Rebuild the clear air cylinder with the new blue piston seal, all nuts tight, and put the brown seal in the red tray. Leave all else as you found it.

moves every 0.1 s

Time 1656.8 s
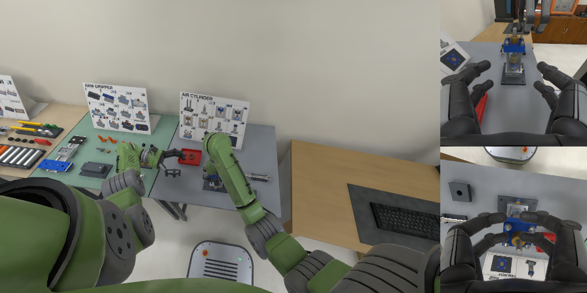C554 R499667329500600500400500501017t518484631i518516631m482516630r482484631e534632266 L453670348595526485485500401073t518544647i518456647m482457647r482544646e428618297

R485498501500517500500
R485499502500517500500
R486501504500516501500
R487502504501515501500
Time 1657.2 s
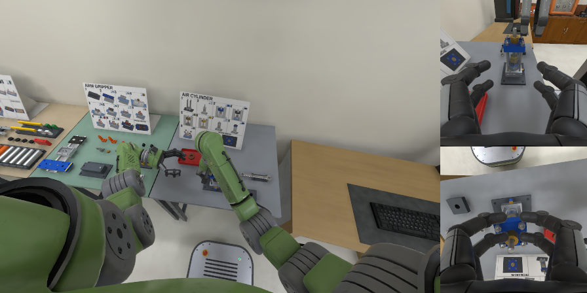C554 R493667330501600499403501525017t518484631i518516631m482516630r482484631e531632269 L454670348595526485485500401073t518544647i518456647m482457647r482544646e428618297

R490505503501512500500
R494507501500508500500
R498507500500504501500
R500505499
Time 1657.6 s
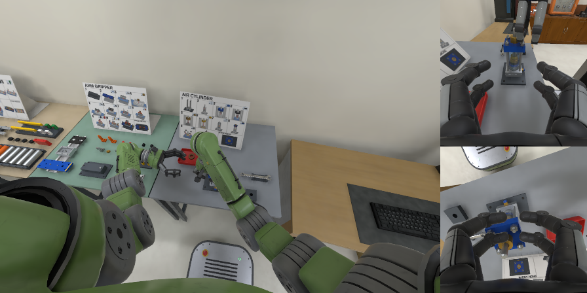C554 R489670331500600499408500540017t518484631i518516631m482516630r482484631e529633271 L454670348595526485485500401073t518544647i518456647m482457647r482544646e428618297

hold
R501500499
hold
hold
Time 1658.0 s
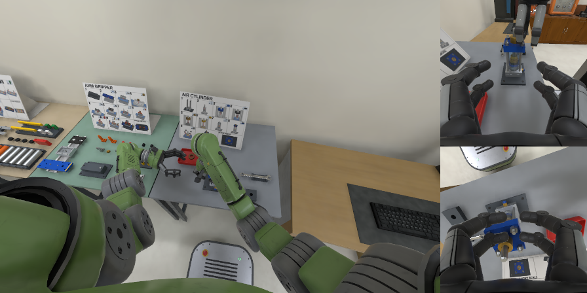C554 R488671331500600500408500540017t518484631i518516631m482516630r482484631e529633271 L454670348595526485485500401073t518544647i518456647m482457647r482544646e428618297

R501501499t500501500i500499500r500501500
R501504499m500499500
R501504499
R501503499
